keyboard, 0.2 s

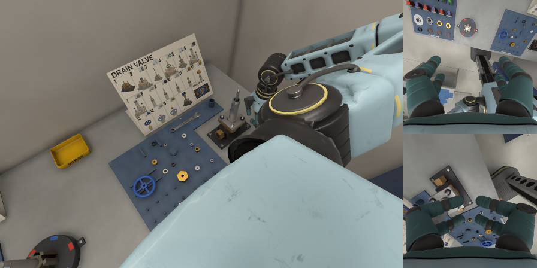R 194 551 411, 0 100 2, 20 1 -98, 16, tips 19 -16 109, 19 16 109, -19 16 109, -19 -16 109. L -418 87 -49, 0 100 0, 61 0 79, 100, tips 19 58 131, 19 -58 131, -19 -58 131, -19 58 131. Base. Head -52 58. Camera 728, 0 85 53, 100 0 0

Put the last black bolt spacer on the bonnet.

R> a34 f8 s25 e9 L> x1
